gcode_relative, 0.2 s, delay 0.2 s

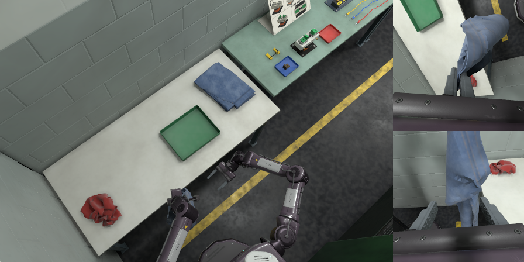R 503 -206 333, -2 91 -42, 100 3 1, 77. L 542 37 571, 34 -9 -94, -80 49 -34, 4. Base. Camera 269 147 2206, 27 -24 -93, -64 -77 1

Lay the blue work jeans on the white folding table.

T1 G91 G1 X-5.5 Y2.1 Z-2.2 A0.1 B0.1 C0.6 S77.3
T2 G91 G1 X1.1 Y-1.4 Z0.2 A2.2 B-0.4 C-5.9 S5.9
